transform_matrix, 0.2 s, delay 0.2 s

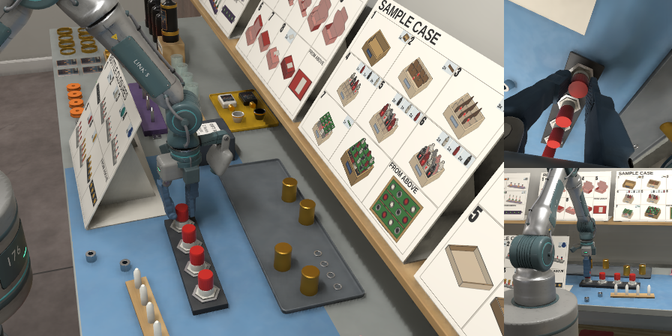R 541 93 58, 0 -1 -100, 89 45 0, 29. Base. Camera 713 -993 881, -2 84 -54, 100 4 2
matrix: -0.453 0.892 -0.001 0.541 0.892 0.453 -0.008 0.093 -0.006 -0.005 -1.000 0.058; gripper: 0.029
base: 0.000 0.000 0.000

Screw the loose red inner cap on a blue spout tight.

matrix: -0.117 0.993 -0.007 0.542 0.993 0.117 -0.008 0.088 -0.007 -0.008 -1.000 0.056; gripper: 0.000
